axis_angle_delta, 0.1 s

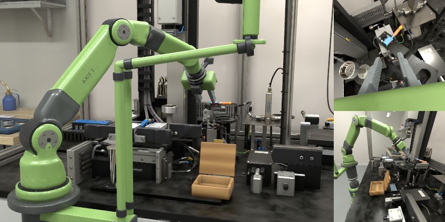R 575 -288 240, 72 -12 -68, -15 -99 1, 40. Camera -766 -545 432, 94 29 -17, 29 -96 0

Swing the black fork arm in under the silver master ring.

position: -0.3 -4.2 -0.1; rotation: -0.15 -0.71 -0.69 8.7; gripper: 0.0
